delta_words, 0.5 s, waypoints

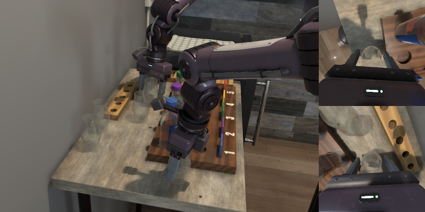R -9 514 997, -11 98 -14, -78 0 62, 72. L 68 512 626, -15 99 8, 47 0 88, 72. Base. Camera 1414, 2 49 87, 100 -4 0

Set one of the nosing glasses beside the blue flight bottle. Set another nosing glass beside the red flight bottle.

R right 0 tipaway 0 close 5 L right 0 tipaway 0 close 8
